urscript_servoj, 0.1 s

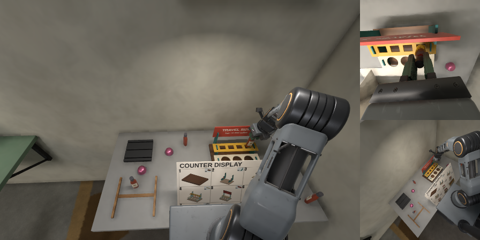R joints 32 37 103 18 30 -53, 498 -238 967, 24 3 -97, 12 -99 0, 18. Torso joints 592. Base. Camera 20 164 1620, 68 -2 -73, -3 -100 0
servoj([0.5550, 0.6500, 1.7917, 0.3063, 0.5270, -0.9287])
rq_move(206)
set_torso([0.592])
set_base([0.000, 0.000, 0.0000])

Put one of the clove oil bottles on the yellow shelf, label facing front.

servoj([0.5547, 0.6517, 1.7946, 0.3087, 0.5230, -0.9315])
rq_move(254)
set_base([0.000, 0.000, -0.0004])
